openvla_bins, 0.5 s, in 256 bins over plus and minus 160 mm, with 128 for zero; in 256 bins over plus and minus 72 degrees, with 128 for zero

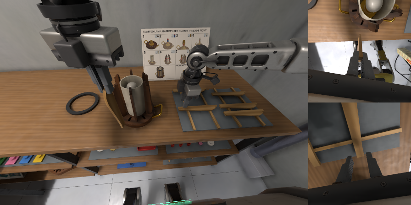R 139 -3 484, 0 67 74, 6 74 -67, 31. L -118 -37 255, 0 67 74, 98 14 -13, 7. Base. Head -5 48. Camera 428, 0 -67 -74

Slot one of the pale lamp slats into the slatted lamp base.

128 128 128 128 128 128 71 124 123 139 128 141 142 1 128 128 128 128 128
